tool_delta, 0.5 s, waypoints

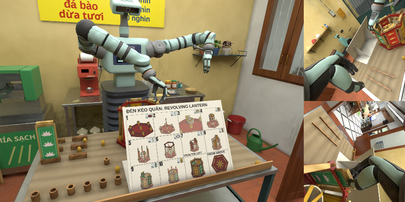R 43 276 801, -5 92 -40, 98 -2 -19, 7, tips 12 27 105, 17 47 105, 3 47 106. L 312 161 1030, 0 100 0, 12 0 99, 29, tips 12 -19 104, 17 -60 106, 3 -60 105. Base. Camera 510, 1 33 94, 100 -3 0

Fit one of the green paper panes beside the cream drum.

R504502509500500500493t502512496i500492497m501495498 L500499500500500500499t500500500i500500500m500501500
